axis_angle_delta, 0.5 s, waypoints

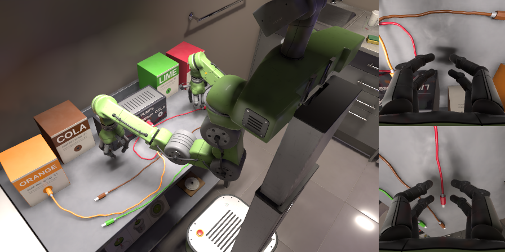R 471 -132 61, -1 -2 -100, 89 -46 0, 34, tips 18 -25 147, 18 26 147, -18 25 147, -18 -25 147. L 479 355 92, -1 0 -100, 8 100 -1, 28, tips 18 22 147, 18 -22 146, -18 -22 147, -18 22 146. Base. Camera -212 684 1025, 45 -51 -73, -72 -69 4

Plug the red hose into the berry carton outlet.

right position: -0.7 -1.3 -1.3; rotation: 0.00 -0.28 0.96 0.5; gripper: 2.4; thumb: 0.0 0.3 0.0; index: 0.0 -0.6 -0.1; middle: 0.0 -0.5 -0.1; ring: 0.0 0.5 -0.1
left position: -0.1 0.0 0.0; rotation: -0.82 -0.57 0.00 0.1; gripper: 2.8; thumb: 0.0 0.0 0.0; index: 0.0 0.0 0.0; middle: 0.0 0.0 0.0; ring: 0.0 0.0 0.0
base: 0.0 0.0 0.0
